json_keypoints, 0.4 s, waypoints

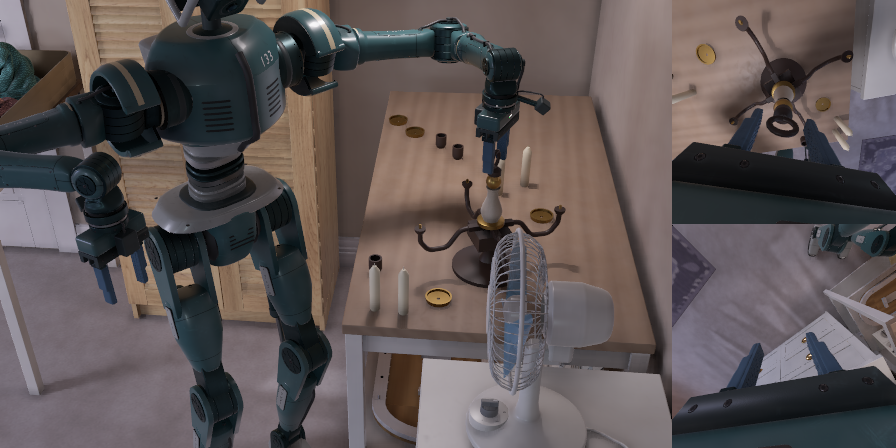R 316 -376 1081, 8 2 -100, -29 96 -1, 60. L 430 397 1090, 0 0 -100, 35 -94 0, 58. Base. Camera 1464 -779 1940, -68 50 -54, 61 79 -3
{"right": {"points": [305.8, -378.7, 1200.8, 327.6, -414.8, 1081.5, 304.4, -338.0, 1081.0]}, "left": {"points": [430.5, 396.8, 1210.0, 443.6, 359.9, 1090.0, 416.7, 433.2, 1090.0]}, "base": [0.0, 0.0, 0.000]}

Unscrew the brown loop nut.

{"right": {"points": [305.9, -378.7, 1201.1, 327.7, -414.8, 1081.8, 304.5, -338.0, 1081.3]}, "left": {"points": [430.7, 397.1, 1210.4, 442.8, 362.6, 1090.4, 417.9, 431.3, 1090.4]}}
